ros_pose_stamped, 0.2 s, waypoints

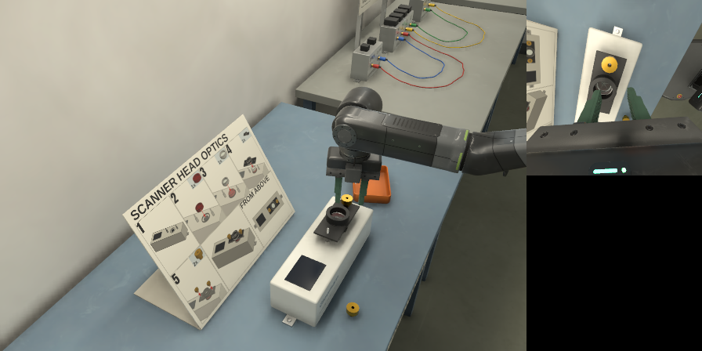R 643 67 971, 0 1 -100, -88 -47 0, 40. Base. Camera 287 805 1666, 50 -61 -62, -79 -62 -3
pose: {position: {x: 0.6427, y: 0.0671, z: 0.9709}, orientation: {x: -0.856, y: 0.517, z: 0.001, w: 0.003}}
gripper: {position: 0.0404}
base: {forward: 0.0000, left: 0.0000, turn_left: 0.000}

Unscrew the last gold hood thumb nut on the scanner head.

pose: {position: {x: 0.6646, y: 0.0369, z: 0.9661}, orientation: {x: -0.776, y: 0.631, z: -0.002, w: -0.001}}
